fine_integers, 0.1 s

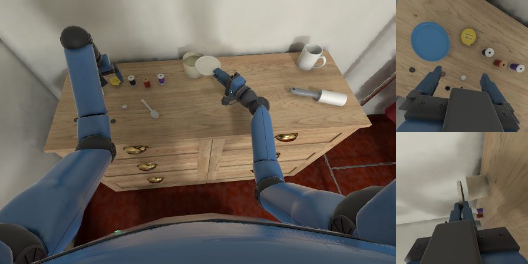R 699 -140 98, 81 58 1, 1 0 -100, 9. L 673 293 115, 23 3 -97, 25 -97 3, 94. Camera 96 -6 700, 49 -4 -87, -9 -100 0
69854,-13963,9790,-14382,7350,-7458,869,67341,29277,11461,30924,4018,3593,9400

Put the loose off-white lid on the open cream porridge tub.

73500,-11233,9653,-14415,7315,-7416,0,67338,29285,11458,30918,4016,3589,9400
